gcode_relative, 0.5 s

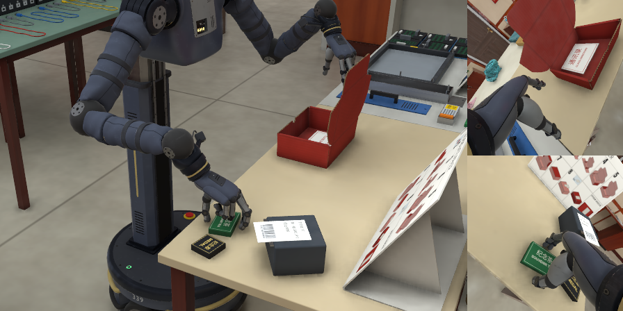R 479 -479 815, 2 0 -100, 97 25 2, 72, tips 15 4 124, 24 90 125, 6 91 125, -10 40 66, -22 39 60. L 460 257 942, 0 0 -100, -86 51 0, 96, tips 15 12 123, 24 -106 124, 6 -106 125, -10 -40 66, -21 -39 60. Base. Camera 1098 -1535 1624, -44 77 -46, 87 50 1

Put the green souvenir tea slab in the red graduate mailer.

T1 G91 G1 X0.0 Y0.0 Z0.0 A0.0 B0.0 C0.0 S51.3
T1 M100 (thumb) 0.2 5.9 0.0
T1 M100 (index) 0.0 -6.6 0.0
T1 M100 (middle) 0.0 -6.8 0.0
